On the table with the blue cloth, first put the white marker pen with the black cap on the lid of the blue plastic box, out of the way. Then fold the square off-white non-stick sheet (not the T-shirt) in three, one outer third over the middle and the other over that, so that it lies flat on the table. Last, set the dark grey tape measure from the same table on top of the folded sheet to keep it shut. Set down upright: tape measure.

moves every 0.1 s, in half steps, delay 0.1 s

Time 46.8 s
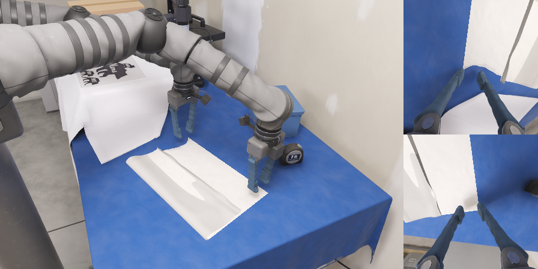C536 R540659407499600499574502568034e467556425 L483659469499600499426498433034e404570483

hold
hold
R500516500 L500514500
R500530500 L500530500
R498542499 L498542499
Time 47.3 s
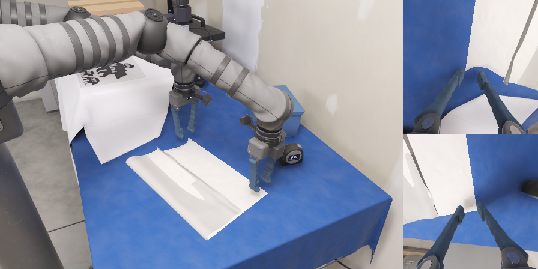C536 R540660408500600500574500568034e468556424 L483660470500600500426500433034e405570483

R498542499 L498544499
R500530500 L498530499
R500516500
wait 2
R500508500501500498465 L500508500501500498466
hold
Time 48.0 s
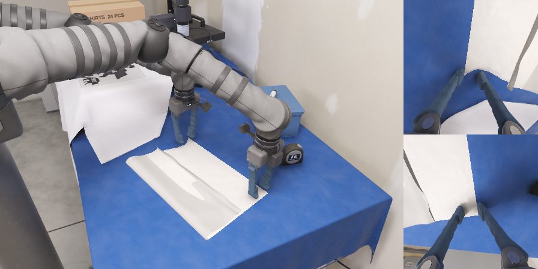C536 R540665408499600500574501568034e468561423 L483665470500600500426499433034e405574480

hold
hold
hold
R500504500
hold
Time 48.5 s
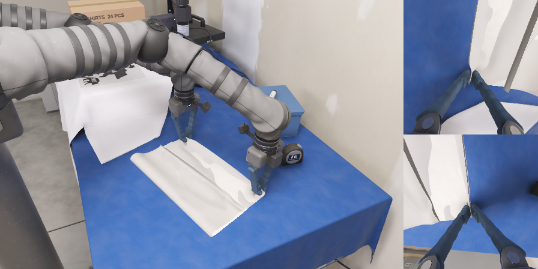C536 R540666408500600500574500568001e468561423 L483666469500600500426500433001e405574481

L501504503
hold
hold
hold
R503494499 L498496503
R506486499 L498486506
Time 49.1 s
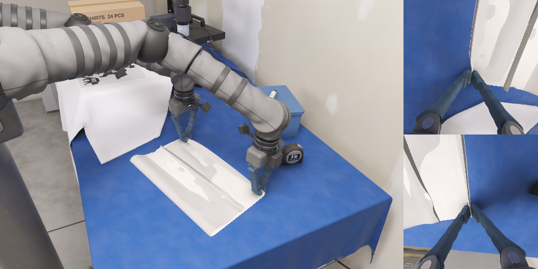C536 R540666408500600500574500568001e468561423 L483666469500600500426500433001e405574480

R507478497 L497478508
R508472496 L497472508
R506468494 L497470508e494488515
R506466494 L496468509
R504466493 L494466508
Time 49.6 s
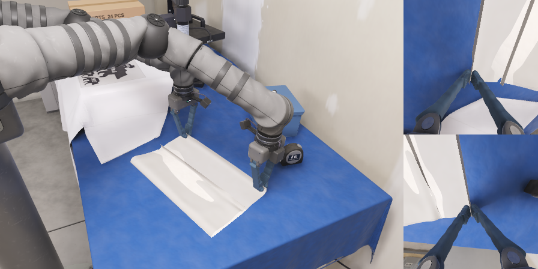C536 R541661408500600501574499568001e468559424 L483661470501600500426500433001e404572483

R504464493 L494466508
R504464491 L494466506
R502464489 L492468504
R499464487 L491468503
R498464484e498470503 L490468500
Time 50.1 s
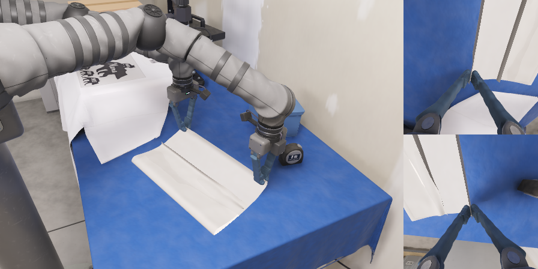C536 R540655408500600501574499568001e467554425 L483654470501600500426501433001e403568486

R495466482e496470502 L487468498
R493468481e495470504 L485470497
R490470479 L482472495
R488472478 L480474494
R487476477499500497500 L480478491503498499500
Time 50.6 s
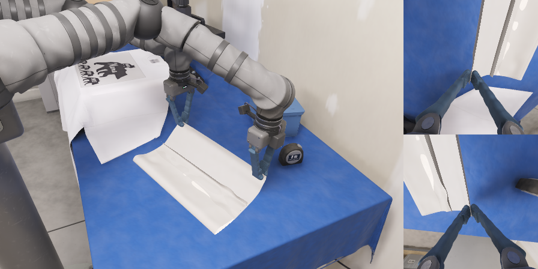C536 R538648406500600501574499568001e466548426 L480648468501600500426501433001e402564490

R486480474502500494500 L478482490507498497500
R485484475508500488500 L476488489510498492500
R484488474513500485500 L475490488513500487500
R483492472514500483500 L473492487516500484500
R483494472515500481500 L473494487517500482500
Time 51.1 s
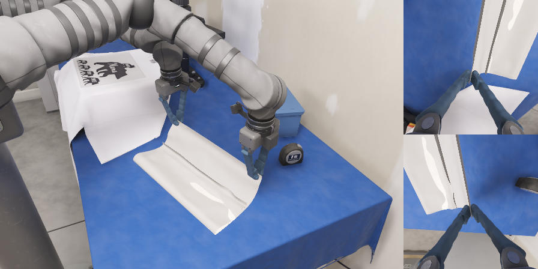C536 R534645402506600507573491567001e463543428 L477645464507600505426509433001e399561494

R481496470513500480500 L474498485518498483500
R483496472516500480500 L473500487518498483500
R483498472515500481500e499478497 L474502485517498485500
R483500472514500483500e503482495 L473502487515500486500
R483500472509502487500e503488495 L473504487512498489500
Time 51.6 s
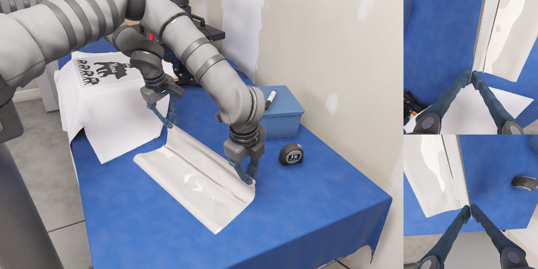C536 R530644398518597519571474565001e461538429 L472644460520597517429526435001e396558498

R481502470507502490500e505494496 L471504485510498492500
R481504470506502492500e505498496 L471508485509498494500
R482506473506500492500e508502496 L471508485507498493500
R488504478503500492500e505502496
L486504500
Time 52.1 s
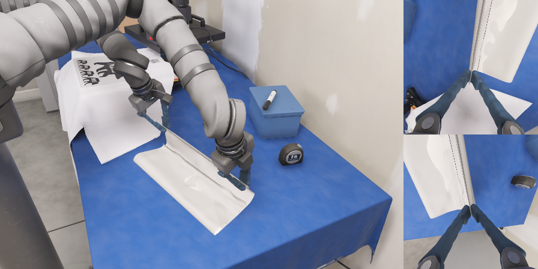C536 R525645393525594524569466563001e462537428 L467645456526594523431535437001e396558499

hold
hold
R504498493
hold
hold
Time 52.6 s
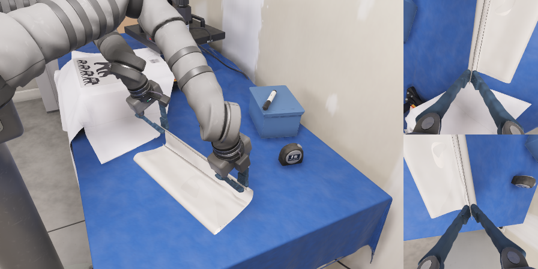C536 R524646392526593525569464563001e462537428 L467645455527593523431536437001e396558499

hold
hold
hold
hold
hold
